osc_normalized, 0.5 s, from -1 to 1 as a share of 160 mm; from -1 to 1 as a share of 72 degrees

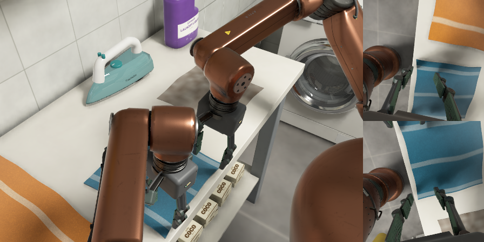R 515 29 60, 10 0 -99, 99 4 10, 66. L 516 224 59, 11 1 -99, 99 -13 10, 66. Camera 245 549 727, 41 -60 -69, -82 -57 0

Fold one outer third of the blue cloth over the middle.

[-0.002, 0.002, -0.008, 0.001, 0.003, -0.012, 0.04, -0.002, -0.001, -0.011, -0.005, -0.002, 0.031, 0.04]
